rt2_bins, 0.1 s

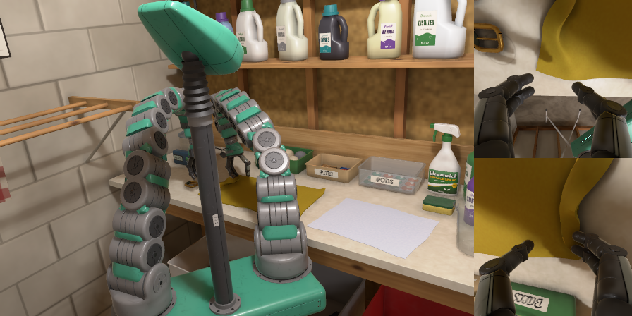R 660 -283 36, -20 -14 -97, 80 55 -24, 59, tips 0 -39 146, 12 38 147, -12 37 146. L 586 -93 92, -3 -2 -100, -83 -56 4, 59, tips 0 39 146, 12 -38 147, -12 -37 146. Camera -921 160 701, 91 -25 -34, -30 -95 -10

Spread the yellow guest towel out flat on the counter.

0 128 128 127 128 128 128 134 128 128 128 128 128 128 128 128 128 128 128 128 128 128 128 134 128 128 128 128 128 128 128 128 128
